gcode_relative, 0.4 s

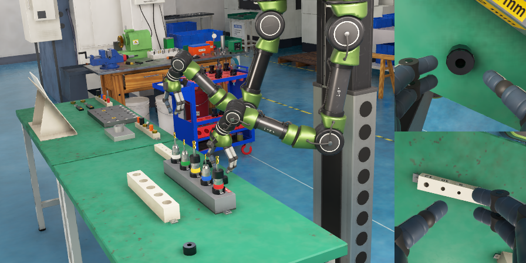R 424 -475 201, 0 0 -100, -34 94 0, 26, tips 0 -22 145, 12 21 147, -12 21 146. L 422 -56 64, 0 0 -100, 42 -91 0, 48, tips 0 33 145, 12 -32 146, -12 -32 146. Base. Camera 1300 1588 781, -41 -86 -29, -89 45 -6

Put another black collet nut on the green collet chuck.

T1 G91 G1 X0.0 Y0.0 Z0.0 A0.0 B0.0 C0.0 S26.6
T2 G91 G1 X-0.2 Y-0.1 Z-6.8 A0.0 B0.0 C0.0 S46.5
T2 M100 (thumb) 0.0 -1.7 0.3
T2 M100 (index) 0.0 1.2 0.0
T2 M100 (middle) 0.0 1.2 0.0
